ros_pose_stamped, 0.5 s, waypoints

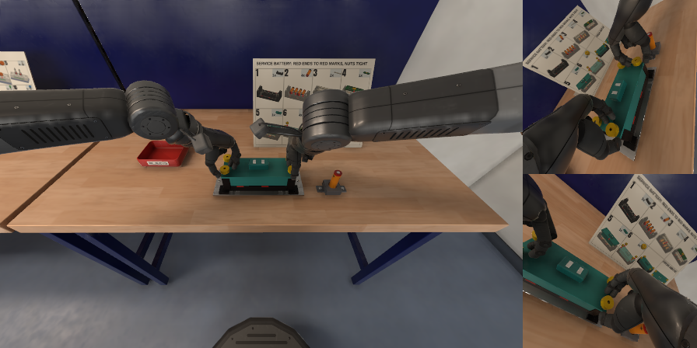R 509 -84 85, 0 1 -100, 100 -6 0, 34, tips 15 23 124, 24 71 125, 6 72 125, -10 40 66, -21 39 60. L 508 99 86, 1 1 -100, -75 67 0, 34, tips 16 -22 124, 24 -71 126, 6 -71 125, -10 -41 66, -21 -40 59. Base. Head 0 36. Camera 166 1 412, 70 0 -71, 0 -100 0
right_pose: {position: {x: 0.5088, y: -0.0842, z: 0.0854}, orientation: {x: -0.728, y: -0.686, z: -0.003, w: 0.006}}
right_gripper: {position: 0.0338}
right_thumb: {thumb_x: 0.0146, thumb_y: 0.0225, thumb_z: 0.1244}
right_index: {index_x: 0.0236, index_y: 0.0710, index_z: 0.1252}
right_middle: {middle_x: 0.0064, middle_y: 0.0716, middle_z: 0.1252}
right_ring: {ring_x: -0.0097, ring_y: 0.0402, ring_z: 0.0663}
right_little: {little_x: -0.0210, little_y: 0.0389, little_z: 0.0597}
left_pose: {position: {x: 0.5083, y: 0.0995, z: 0.0861}, orientation: {x: -0.409, y: 0.913, z: 0.001, w: 0.004}}
left_gripper: {position: 0.0339}
left_thumb: {thumb_x: 0.0156, thumb_y: -0.0223, thumb_z: 0.1242}
left_index: {index_x: 0.0238, index_y: -0.0713, index_z: 0.1256}
left_middle: {middle_x: 0.0063, middle_y: -0.0712, middle_z: 0.1253}
left_ring: {ring_x: -0.0099, ring_y: -0.0407, ring_z: 0.0656}
left_little: {little_x: -0.0212, little_y: -0.0395, little_z: 0.0595}
base: {forward: 0.0000, left: 0.0000, turn_left: 0.000}
head: {pan: 0.002, tilt: 0.621}

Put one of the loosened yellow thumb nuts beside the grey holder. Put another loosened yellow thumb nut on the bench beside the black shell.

right_pose: {position: {x: 0.5081, y: -0.0832, z: 0.0854}, orientation: {x: -0.950, y: -0.311, z: -0.001, w: 0.004}}
right_gripper: {position: 0.0339}
right_thumb: {thumb_x: 0.0143, thumb_y: 0.0222, thumb_z: 0.1244}
right_index: {index_x: 0.0234, index_y: 0.0707, index_z: 0.1251}
right_ring: {ring_x: -0.0097, ring_y: 0.0403, ring_z: 0.0657}
right_little: {little_x: -0.0208, little_y: 0.0386, little_z: 0.0599}
left_pose: {position: {x: 0.5089, y: 0.1017, z: 0.0855}, orientation: {x: 0.014, y: 1.000, z: 0.000, w: 0.003}}
left_gripper: {position: 0.0338}
left_thumb: {thumb_x: 0.0154, thumb_y: -0.0216, thumb_z: 0.1242}
left_index: {index_x: 0.0238, index_y: -0.0712, index_z: 0.1256}
left_middle: {middle_x: 0.0070, middle_y: -0.0715, middle_z: 0.1253}
left_ring: {ring_x: -0.0099, ring_y: -0.0407, ring_z: 0.0648}
left_little: {little_x: -0.0209, little_y: -0.0387, little_z: 0.0599}
